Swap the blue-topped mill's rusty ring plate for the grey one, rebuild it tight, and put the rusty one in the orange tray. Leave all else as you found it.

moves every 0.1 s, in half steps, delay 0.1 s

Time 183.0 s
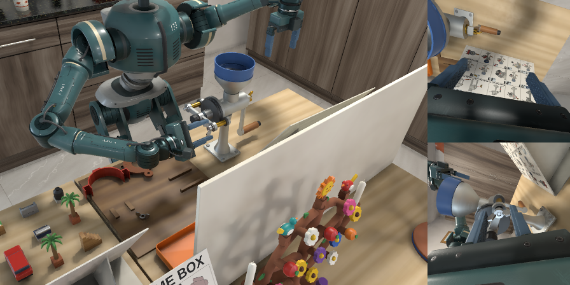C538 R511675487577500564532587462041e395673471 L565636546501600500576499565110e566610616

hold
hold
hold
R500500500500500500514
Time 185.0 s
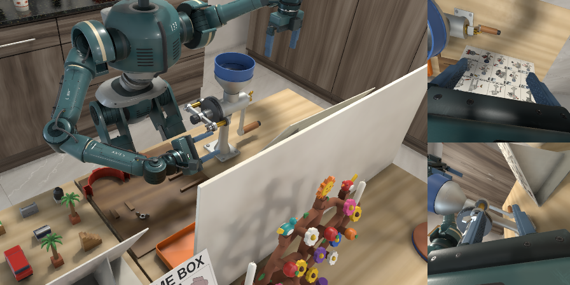C538 R516685483577499564541578452050e402679473 L565636546501600500576499565110e566610616

R478490524488498489500
R483478518488498489500
R491466511488500489500
R500458500488500489500
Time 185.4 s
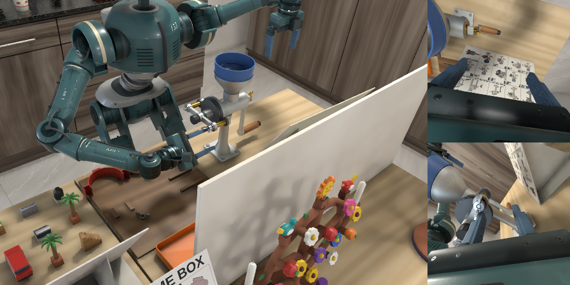C538 R512684488577500564546570445050e397679473 L565636546501600501576499565110e566610616

R509458489489498491500
R517462480489498491500
R523474472489500491500
R524488469489502491500
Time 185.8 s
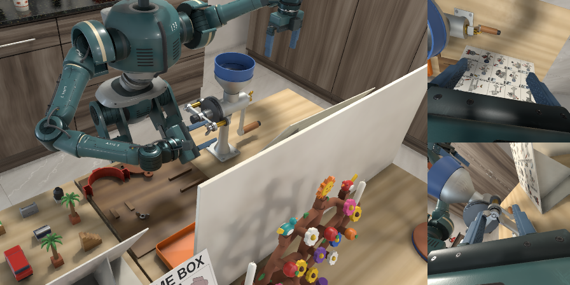C538 R513675486576500565551561439050e399677472 L565636546501600500576499565110e566610616

R523504474488502489500
R518516478488500489500
R512530486491500490500
R505538494489502491500
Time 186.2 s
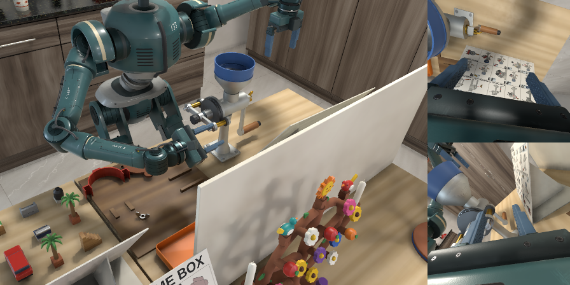C538 R518675480576500565556551434050e405678472 L565636546501600500576499565110e566610616

R495538506489502491500
R486532517489500491500
R480526523487500492500
R479510526487500492500e470502503
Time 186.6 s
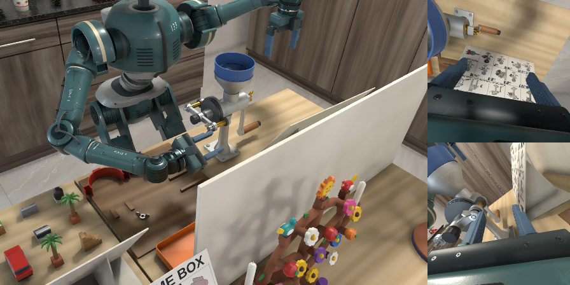C538 R517682481577500564559541430050e405682474 L565636546501600500576499565110e566610616

R480490523488500489500e473494500
R482478522488498489500
R488464516489498491500
R495456506489498491500
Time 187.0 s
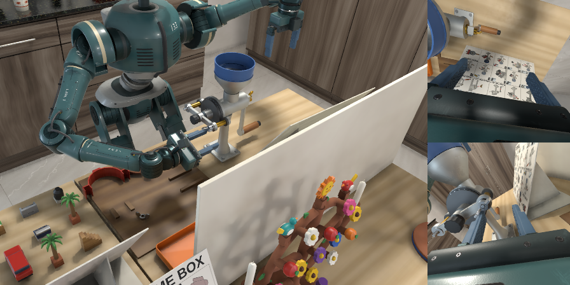C538 R513681486577500564561530427050e399681474 L565636546501600500576499565110e566610616

R505454494488500489500
R512458486488500489500
R518472478489500491500
R521488473491500490500
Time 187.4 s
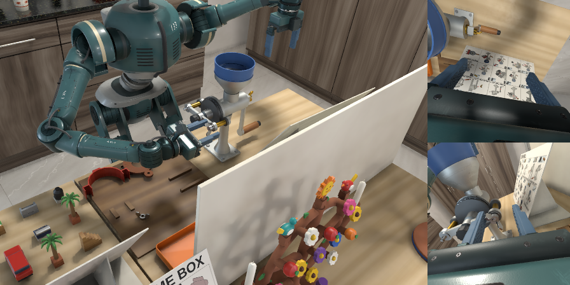C538 R514672485577500564563519425050e400678473 L565636546501600500576499565110e566610616

R521502474491500490500
R518516478489500491500
R514530483488502489500
R506538492488502489500
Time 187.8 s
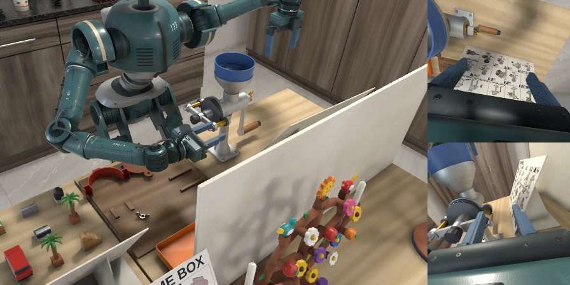C538 R518672480576500565565508424050e406679472 L565636546501600500576499565110e566610616

R497538503489500491500
R491534511487500492500
R483522520487500492500
R479508526489500491500
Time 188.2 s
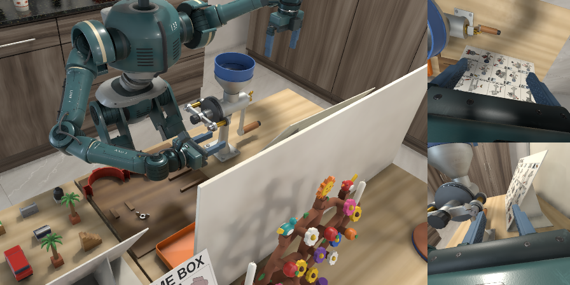C538 R518679480577500564564496423050e406683475 L565636546501600500576499565110e566610616

R479494526489500491500
R481476525488498489500
R485462519488498489500
R491456511488500489500
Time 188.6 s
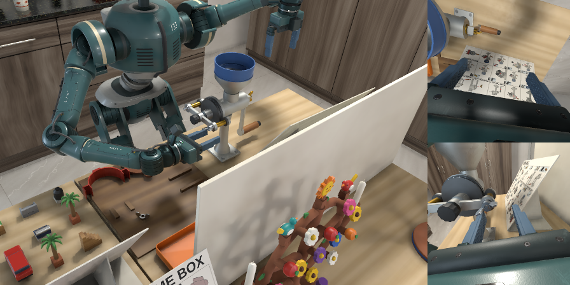C538 R514678485577500564563485424050e400684476 L565636546501600500576499565110e566610616

R498454501488500489500
R506460492489500491500
R516474483489500491500
R520486477489500491500
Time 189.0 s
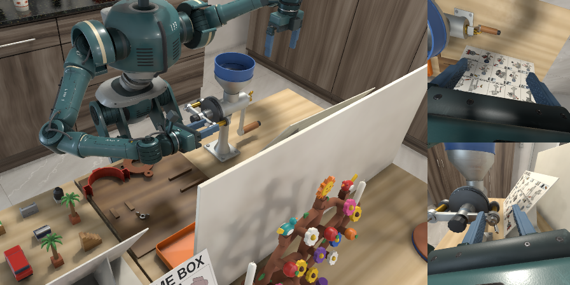C538 R513669486577500564562473426050e400681474 L565636546501600500576499565110e566610616

R521500474489500491500
R519516475489500491500
R515528481488500489500
R510534486488502489500
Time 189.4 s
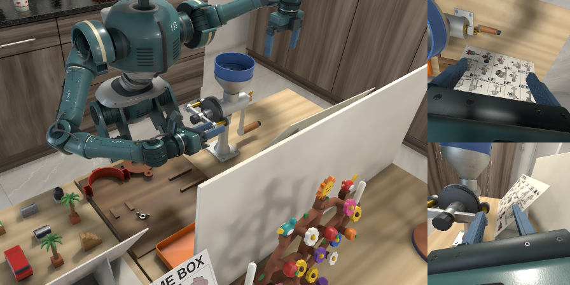C538 R517669481576500565560462429050e406682474 L565636546501600500576499565110e566610616

R501538497489502491500
R492534509489500491500
R483522520487500492500
R479510526487500492500e468504504
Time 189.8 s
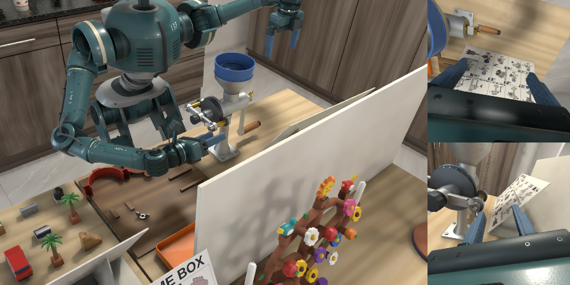C538 R518675480577499564556452433050e407685476 L565636546501600500576499565110e566610616

R476496531488498489500
R476480531488498489500
R481466525487500492500
R484460517489500491500
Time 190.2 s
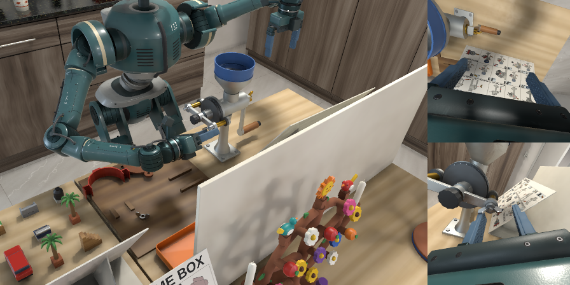C538 R513675486577500564552442438050e400686477 L565636546501600501576499565110e566610616

R493478511493500492500
R500512506497500497500
R506528506
R509526510
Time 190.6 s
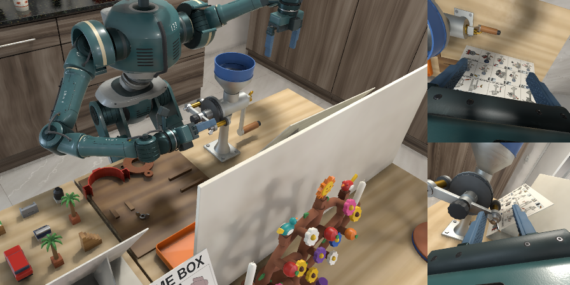C538 R511671489577500564549436441050e398686477 L565636546501600500576499565110e566610616

R509518508
hold
hold
hold
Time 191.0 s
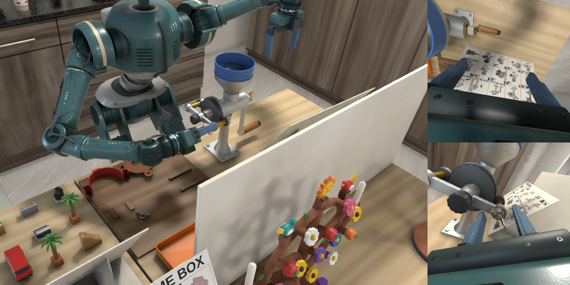C538 R513675490577500564549436441050e399687478 L565636546501600500576499565110e566610616

R500500500500500500460
R500500500500500500460
R500500500500500500460
R500500500500500500463
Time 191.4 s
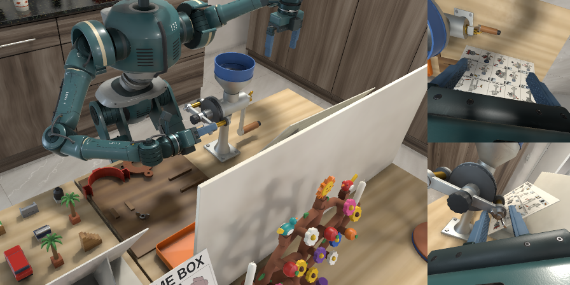C538 R513675490577500564549436441033e399687478 L565636546501600500576499565110e566610616

hold
hold
R500500500511500509500
R500498500542500535500
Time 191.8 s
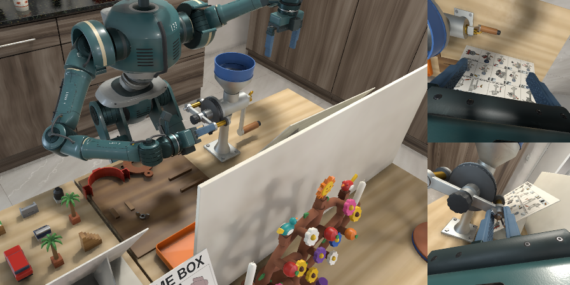C538 R513675490577500564550437441020e399687478 L565636546501600500576499565110e566610616

R500498500571500560500
R500500500583500571500e492466480
R500500500583500571500
R500500500583500572500
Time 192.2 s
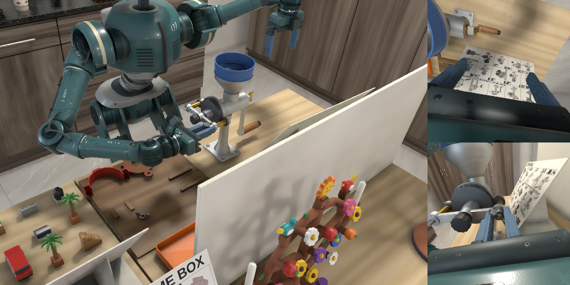C538 R513675490577500564564501423020e398683475 L565636546501600500576499565110e566610616

R501500502583500571500
R501500502585500572500
R501500502583500571500
R501500502572498563500
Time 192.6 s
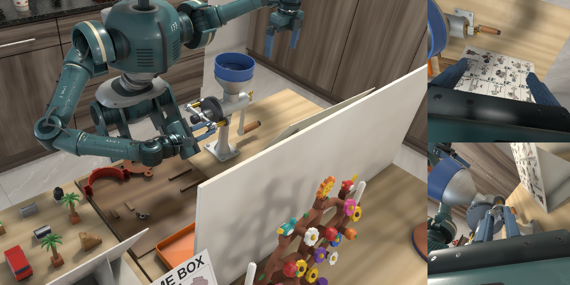C538 R513675490577500564544573447020e397677472 L565636546501600500576499565110e566610616

R499500503558498551500e501472489
R500500500478500482500
hold
hold
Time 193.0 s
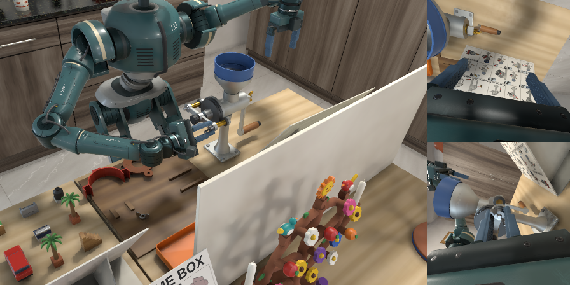C538 R513675490577500564536583457020e397673471 L565636546501600500576499565110e566610616

hold
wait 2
R500500500505502503500
R500500500534502527500
R500500500565500555500
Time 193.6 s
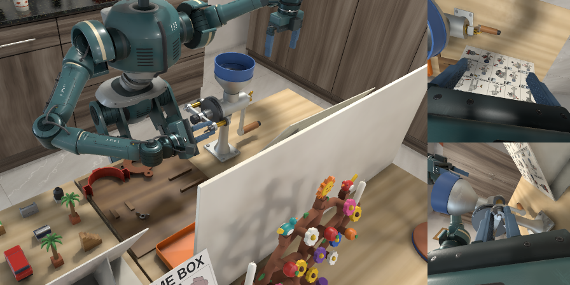C538 R513675490577500564535583457020e397674471 L565636546501600500576499565110e566610616

R500500500580498569500
R501500502585500570500
R500500500483500484500
hold
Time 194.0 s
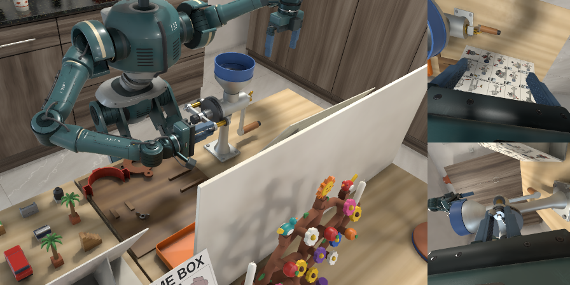C538 R513675489577500564494600508022e397669469 L565636546501600500576499565110e566610616

hold
hold
hold
R499500498500500500531
R497500497
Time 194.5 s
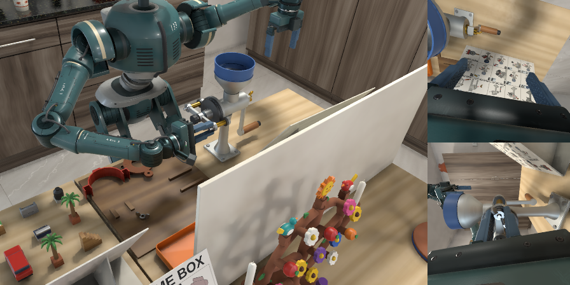C538 R513675490577500564513598485020e397672470 L565636546501600500576499565110e566610616

R494500495
R492500494
R479500486
R463502470496500499500
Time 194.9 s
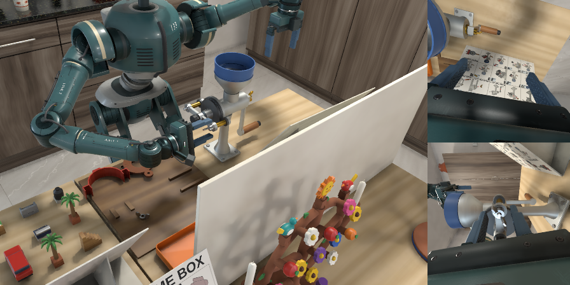C538 R512675489577500564513598485046e396672470 L565636546501600500576499565110e566610616

R446512456477492499500
R440522448453484498500
R445528446437478494500
R453534450429474493500e501464489
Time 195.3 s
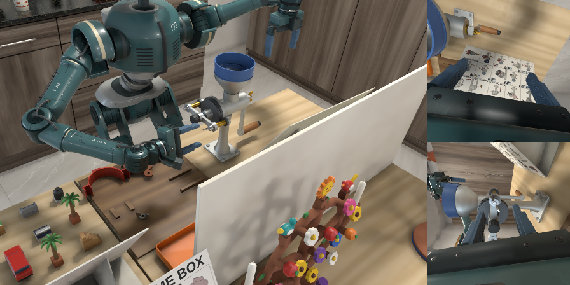C538 R502678480573511567515594468051e391668470 L565636546501600500576499565110e566610616

R458536452425472494500e505462488
R459534450425470494500
R459534450429468495500
R459534448430464497500
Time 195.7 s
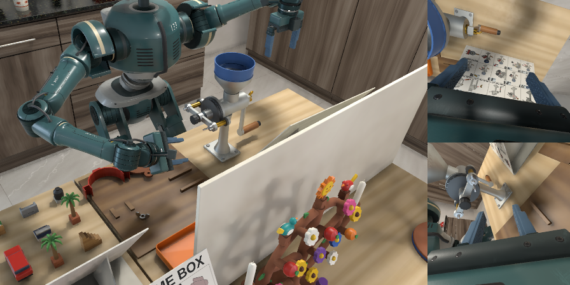C538 R492685469561545565531563428051e391661468 L565636546501600500576499565110e566610616

R457532449432458498500
R459530450437452501500
R459530450440448504500
R459530450444446507500
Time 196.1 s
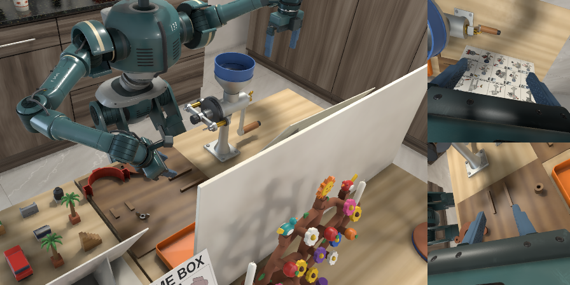C538 R482692458544574551556522420051e392656467 L565636546501600500576499565110e566610616

R462528453449442512500
R462526453452440515500
R464524451452440515500
R464528453455440516500
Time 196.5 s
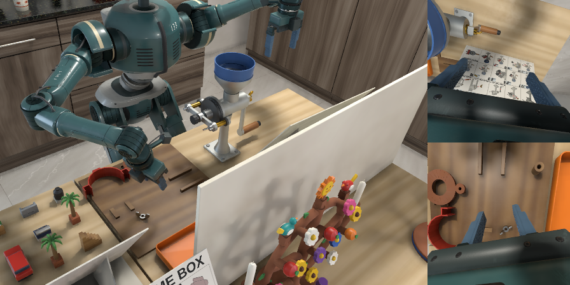C538 R473698447519594530585500448051e396653465 L565636546501600500576499565110e566610616

R468542458459444515500e498494501
R474558464466454513500e492504502
R485558479481474506500e496510501
R496546495492492502500
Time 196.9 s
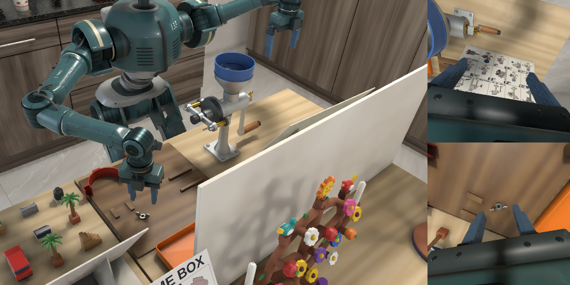C538 R466707438501600503599499487051e396652465 L565636546501600500576499565110e566610616

R500524500
hold
hold
hold
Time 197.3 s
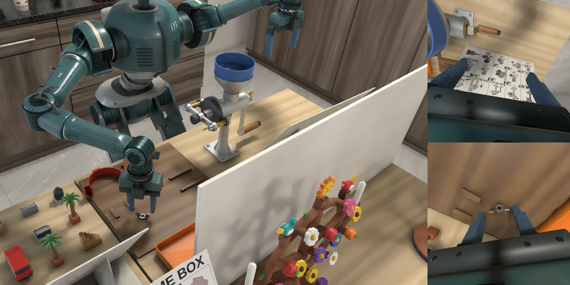C538 R466714437500600500600500491051e396654466 L565636546501600500576499565110e566610616

R502514499
R502528499
R500532500
R500528500
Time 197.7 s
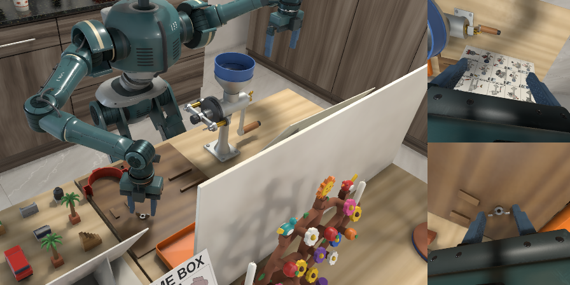C538 R466718437500600500600500490051e397655466 L565636546501600500576499565110e566610616

R500516500
hold
R500500500
hold
R500500500502500499494
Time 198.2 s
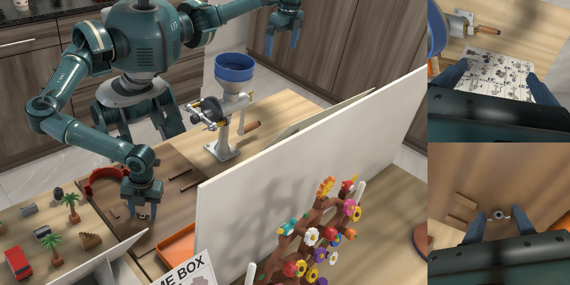C538 R466721437500600500600500490051e397656466 L565636546501600500576499565110e566610616

hold
R500500500500500500494
hold
R500500500500500500494
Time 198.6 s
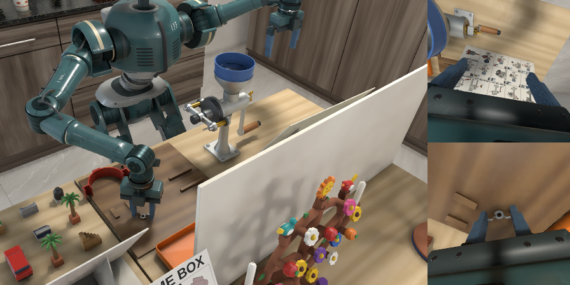C538 R466721437500600500600500490041e397656466 L565636546501600500576499565110e566610616

hold
R500496500
R500478500
R500452500
R502424508501498496500
